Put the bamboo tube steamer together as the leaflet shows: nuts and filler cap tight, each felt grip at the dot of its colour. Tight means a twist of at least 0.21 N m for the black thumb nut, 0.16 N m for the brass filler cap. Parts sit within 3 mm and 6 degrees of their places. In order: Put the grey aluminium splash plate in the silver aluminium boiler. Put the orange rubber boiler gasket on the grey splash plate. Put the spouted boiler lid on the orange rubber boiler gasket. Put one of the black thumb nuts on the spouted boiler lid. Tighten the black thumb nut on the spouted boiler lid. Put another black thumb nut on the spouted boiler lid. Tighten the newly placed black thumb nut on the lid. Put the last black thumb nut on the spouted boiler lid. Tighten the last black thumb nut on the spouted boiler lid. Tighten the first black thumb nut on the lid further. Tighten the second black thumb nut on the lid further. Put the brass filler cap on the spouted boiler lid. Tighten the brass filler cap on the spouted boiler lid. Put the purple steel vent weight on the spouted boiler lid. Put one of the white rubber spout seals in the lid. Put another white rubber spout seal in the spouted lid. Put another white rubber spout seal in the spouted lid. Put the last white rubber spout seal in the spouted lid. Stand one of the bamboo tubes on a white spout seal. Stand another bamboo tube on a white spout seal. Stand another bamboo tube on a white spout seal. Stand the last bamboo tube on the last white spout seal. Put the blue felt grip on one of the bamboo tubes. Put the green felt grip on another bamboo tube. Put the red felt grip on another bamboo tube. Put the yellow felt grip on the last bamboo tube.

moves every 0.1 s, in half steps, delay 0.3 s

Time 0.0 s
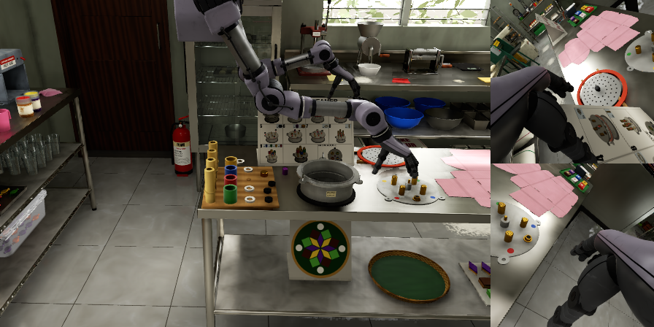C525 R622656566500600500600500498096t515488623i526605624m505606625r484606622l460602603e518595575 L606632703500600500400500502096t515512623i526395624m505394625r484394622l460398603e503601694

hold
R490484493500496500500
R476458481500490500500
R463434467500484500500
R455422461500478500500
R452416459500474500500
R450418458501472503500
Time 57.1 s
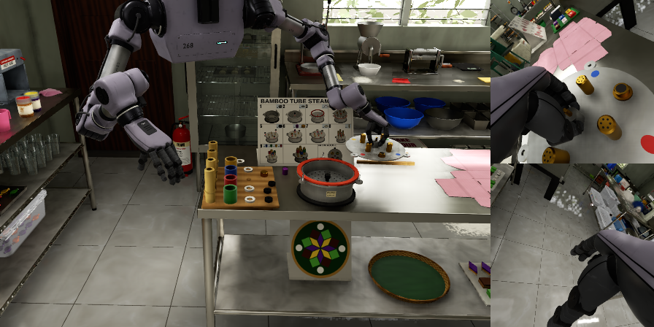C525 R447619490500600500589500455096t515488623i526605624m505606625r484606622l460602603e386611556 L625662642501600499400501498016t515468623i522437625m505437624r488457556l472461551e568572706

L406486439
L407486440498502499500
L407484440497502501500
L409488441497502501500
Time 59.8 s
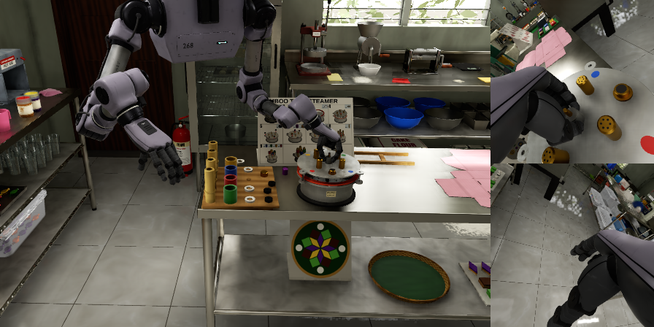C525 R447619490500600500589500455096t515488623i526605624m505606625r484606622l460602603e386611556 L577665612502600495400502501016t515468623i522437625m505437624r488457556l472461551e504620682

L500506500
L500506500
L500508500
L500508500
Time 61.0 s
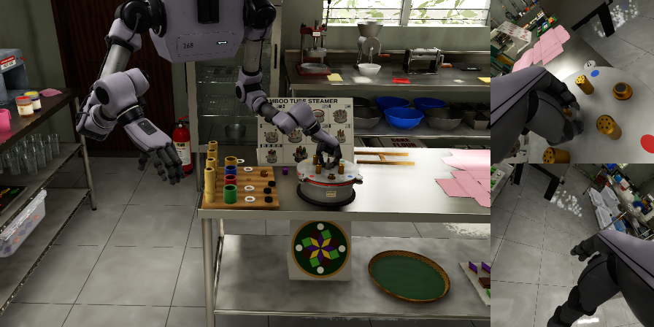C525 R447619490500600500589500455096t515488623i526605624m505606625r484606622l460602603e386611556 L577672612502600494400503501015t515468623i522437625m505437625r488457556l472461551e503620682

hold
L500502500t501486496i499508498m500507497
Lt500499500i500501500m500500499l500501500
Lt500499500i500499500m500499500
Lt500499499
Lt500499499i500499499m500499500
Lt500500499
Lt500504500i500495500m500496500
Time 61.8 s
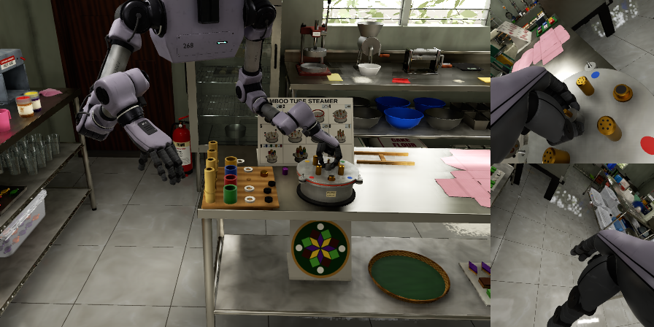C525 R447619490500600500589500455096t515488623i526605624m505606625r484606622l460602603e386611556 L577671612503600494400503501019t515470624i522436625m505435625r488457556l472461551e503620681

Lt500508500i501491501m500493500r500502505l500501504
Lt500508501m500493500r500501505l500502505
L500498500t500505500i500497500m500497500r500501505l500502505
Lt500501500i500501500r500501506l500500505
hold
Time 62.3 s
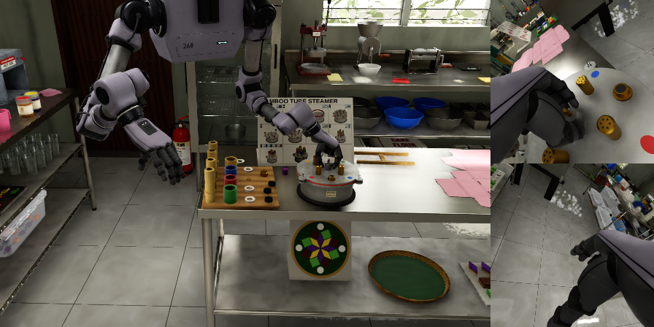C525 R447619490500600500589500455096t515488623i526605624m505606625r484606622l460602603e386611556 L577672612503600494400503501033t515476624i523428625m505429625r488459560l473462554e503620682

hold
Ll500500501
L502490501r500500501
L501472503
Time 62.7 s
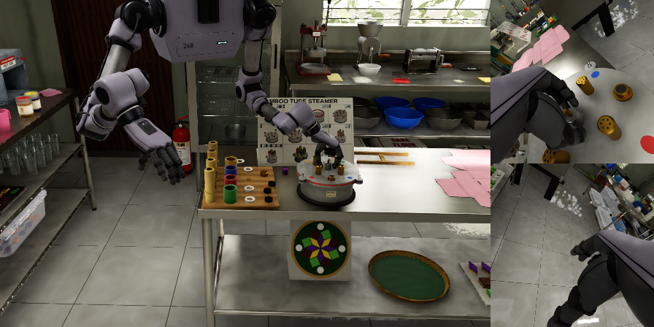C525 R447619490500600500589500455096t515488623i526605624m505606625r484606622l460602603e386611556 L577671612503600494400503501034t515477624i523429625m505428625r489460565l473462559e503620682

L501454503
L502440501
L503432499
L503424499
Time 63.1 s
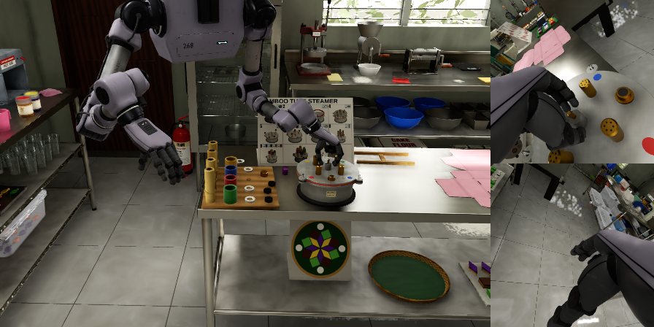C525 R447619490500600500589500455096t515488623i526605624m505606625r484606622l460602603e386611556 L577668612503600494400503501034t515477624i523429625m505428625r489460566l473462559e503620682

L503438499
L500466500
hold
hold
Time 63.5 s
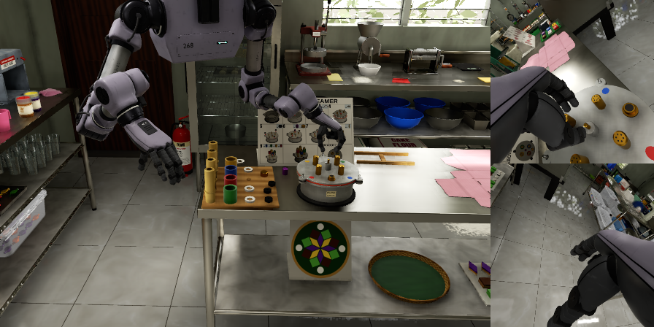C525 R447619490500600500589500455096t515488623i526605624m505606625r484606622l460602603e386611556 L577652612503600494400503501033t515477624i523429625m505429625r489460566l473462559e507620683

hold
R500496500 L501496498
R500484500e500484500 L500484500e500484500
R500466500e500466500 L500468500e500466500
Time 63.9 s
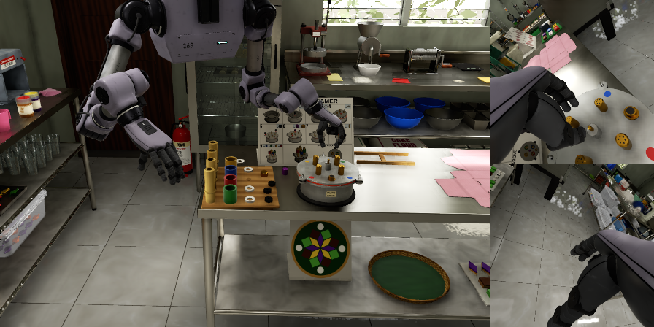C525 R447619490500600500589500455096t515488623i526605624m505606625r484606622l460602603e386611556 L577651612503600494400503501033t515477624i523429625m505429625r489460566l473462559e507620682

R500452500e501454498 L500454500e502456501
R500448500e500454496 L500448500e503456499
R500450500e500454496 L500448500e503456499
R500454500e501456498 L501454498e503458499
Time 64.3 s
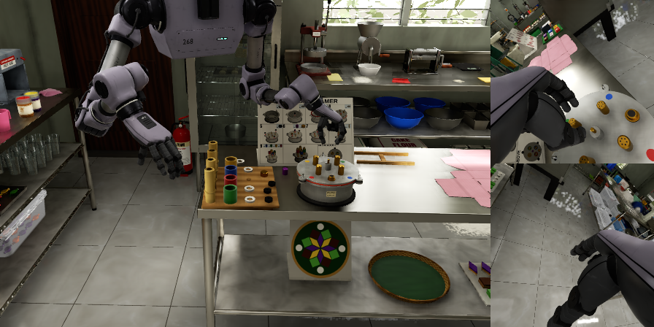C525 R447612490500600500589500455096t515488623i526605624m505606625r484606622l460602603e386605556 L577645612502600494400503501033t515477624i523429625m505429625r489460566l473462559e507614682

R500458500e500456500 L500458500e500458500
R500462500e501460503 L500462500e500458500
R500472500e501462507 L499472502e496456503
R500486500e502478505 L500486500e497472501
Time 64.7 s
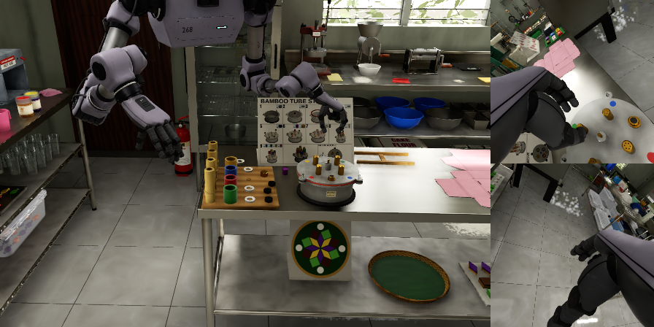C525 R447602489500600500589500455096t515488623i526605624m505606625r484606622l460602603e385596555 L577634612503600494400503501033t515477624i523429625m505429625r489460566l473462559e507605682

L500496500
hold
hold
hold
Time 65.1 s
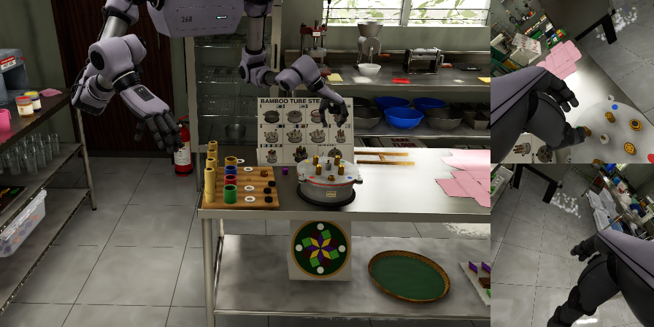C525 R447598490500600500589500455096t515488623i526605624m505606625r484606622l460602603e386591556 L577631612502600494400503501033t515477624i523429625m505429625r489460566l473462559e507599682

L487512502500516500500t500503500i500497500m500498500
L476526503500530500500t500505500i501495500m500495500
L469532507500538500500
L470530505500540500500
L472528506500540500500i500499500
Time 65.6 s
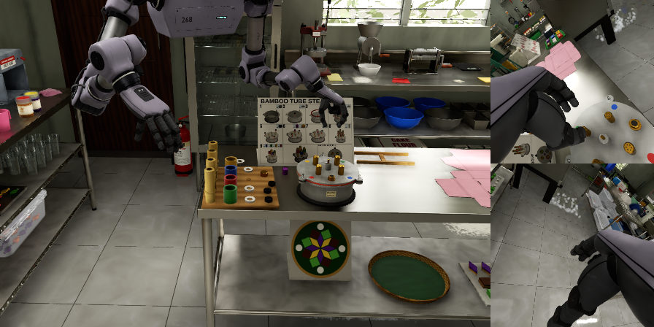C525 R447598489500600500589500455096t515488623i526605624m505606625r484606622l460602603e386591556 L577632612502600494400503505034t515478624i523429625m505428625r489460566l473462559e506599684

L474528507500538500500
L475526505500538500500
L475526505502540501500
L477524506501538503500
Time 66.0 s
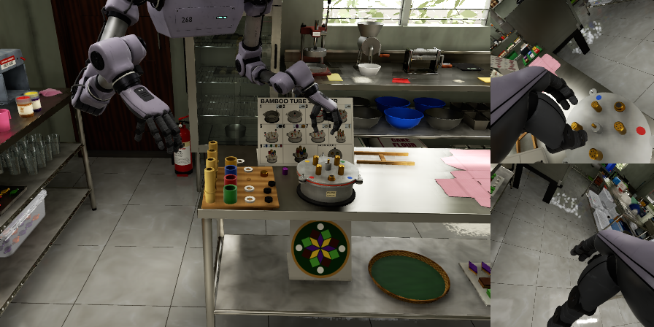C525 R447598490500600500589500455096t515488623i526605624m505606625r484606622l460602603e386591556 L570638613501600495405503533043t515482624i523424625m505424625r489460566l473462559e502594693

L479524505499540502500
L478522504500538500500
L476524503500538500500
L478522504500538500500
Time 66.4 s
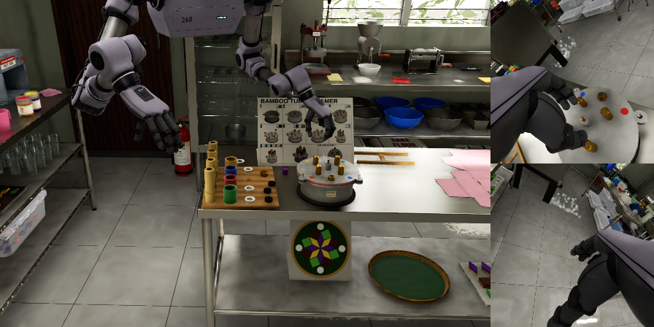C525 R447598489500600500589500455096t515488623i526605624m505606625r484606622l460602603e386591556 L565644614499600496418502558043t515482624i523424625m505424625r489460566l473462559e504590700

L481520506500538500500
L479522505500538500500
L478522502500538500500
L478522502500540500500
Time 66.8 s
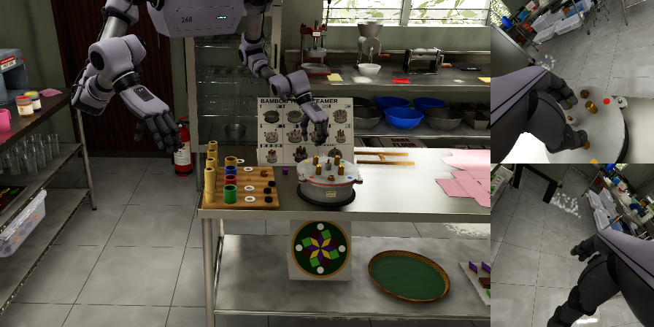C525 R447598490500600500589500455096t515488623i526605624m505606625r484606622l460602603e386591556 L560649615498600497440502580043t515482624i523424625m505424625r489460566l473462559e508585706

L480522503500540500500
L480522503500538500500
L480522503502538501500
L478522502502540501500
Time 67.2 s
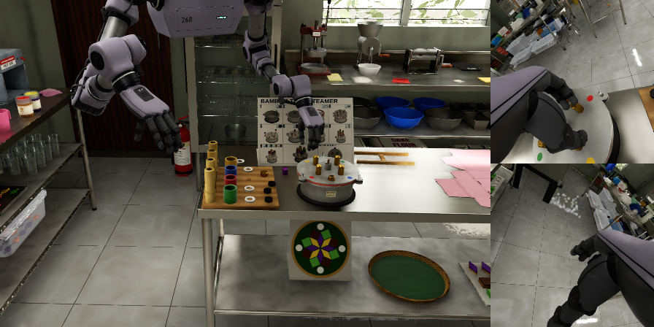C525 R447598490500600500589500455096t515488623i526605624m505606625r484606622l460602603e386591556 L555654616498600497465502594043t515482624i523424625m505424625r489460566l473462559e512583708

L480522503500540500500
L479522505500538500500
L478522507500538500500
L479520505500538500500
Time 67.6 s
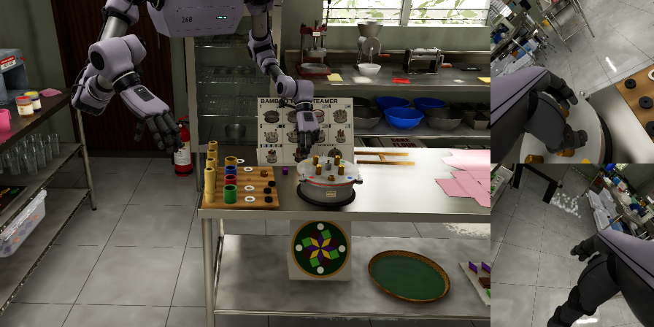C525 R447598490500600500589500455096t515488623i526605624m505606625r484606622l460602603e386591556 L552658616498600499490501599043t515482624i523424625m505424625r489460566l473462559e516583708

L480520503500538500500
L480520503502540501500
L478520504502540501500
L478522504500538500500
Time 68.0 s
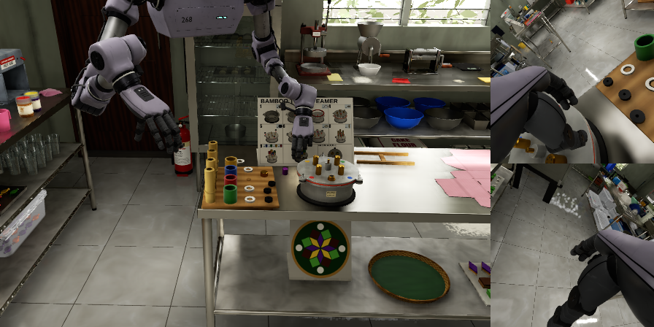C525 R447598490500600500589500455096t515488623i526605624m505606625r484606622l460602603e386591556 L547663618499600499520501598043t515482624i523424625m505424625r489460566l473462559e520584707

L477524506500538500500
L478524504500538500500
L478522504500538500500
L476524503500540500500
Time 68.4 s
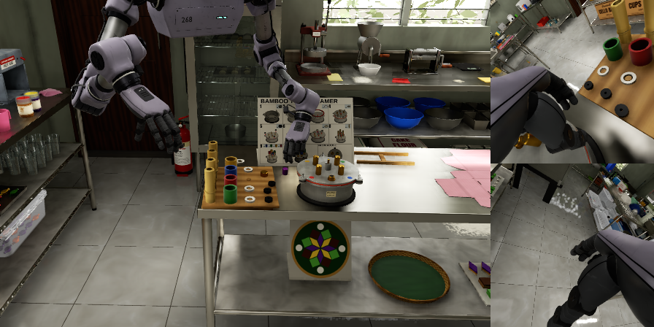C525 R447598490500600500589500455096t515488623i526605624m505606625r484606622l460602603e386591556 L542668619499600500547500588043t515482624i523424625m505424625r489460566l473462559e521588702

L475524505500538500500
L475526505500538500500
L473528504500540500500
L471528503500538500500
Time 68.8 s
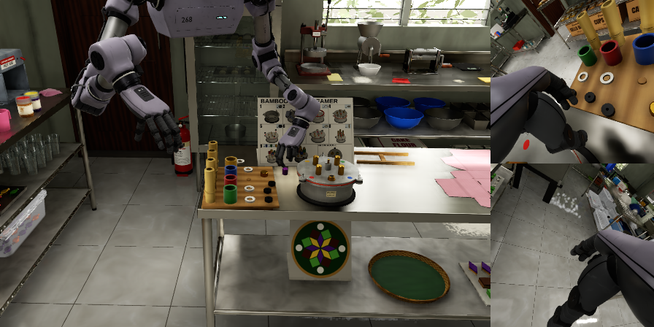C525 R447598490500600500589500455096t515488623i526605624m505606625r484606622l460602603e386591556 L537673619499600500570500571043t515482624i523424625m505424625r489460566l473462559e518592696

L470530505500538500500
L469532507501534498500
L470532505501530498500
L480520503502520501500
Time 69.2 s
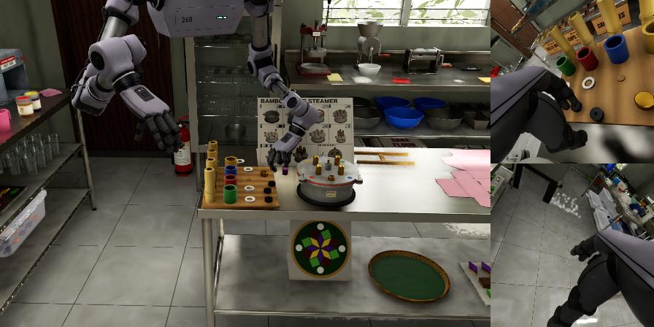C525 R447598490500600500589500455096t515488623i526605624m505606625r484606622l460602603e386591556 L532678620500600500586501552043t515482624i523424625m505424625r489460566l473462559e514596690

L493508501
hold
hold
hold
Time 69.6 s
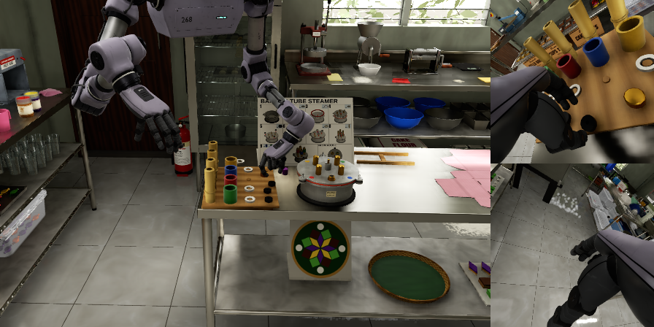C525 R447598489500600500589500455096t515488623i526605624m505606625r484606622l460602603e386591556 L526684621500600500595500532043t515482624i523424625m505424625r489460566l473462559e509600683

hold
L500518500
L499534502
L497542501
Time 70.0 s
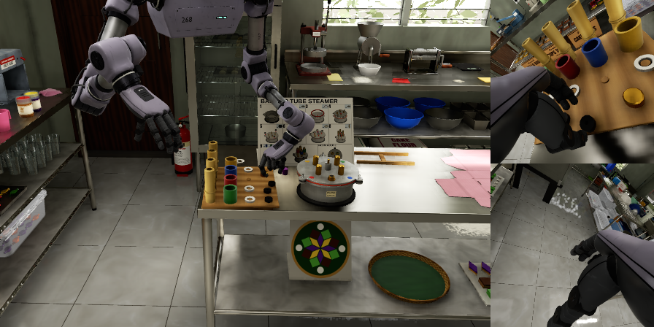C525 R447598490500600500589500455096t515488623i526605624m505606625r484606622l460602603e386591556 L526684621500600500595500532043t515482624i523424625m505424625r489460566l473462559e509600683

L499538502
L501534498
L500526500
L500514500
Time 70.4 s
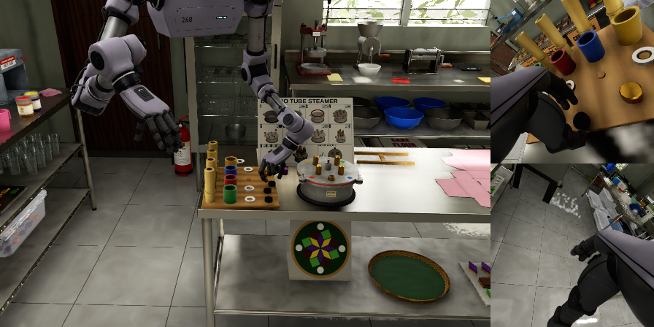C525 R447598490500600500589500455096t515488623i526605624m505606625r484606622l460602603e386591556 L526692621499600500595500532043t515482624i523424625m505424625r489460566l473462559e509601679

L500504500
hold
hold
hold
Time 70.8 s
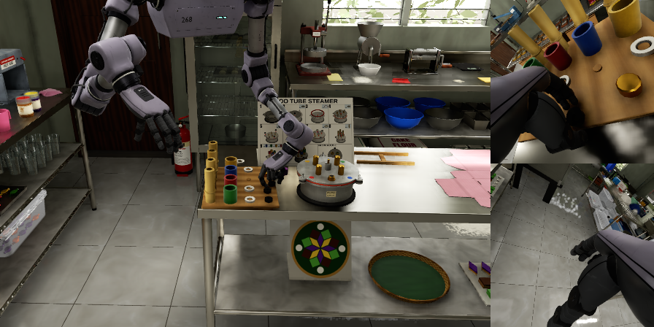C525 R447598490500600500589500455096t515488623i526605624m505606625r484606622l460602603e386591556 L526695621500600500595500532043t515482624i523424625m505424625r489460566l473462559e509602677

hold
hold
L497502501
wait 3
L501498498t500499500i500501500m500501500
L501496498t500495500i500505500m500505500
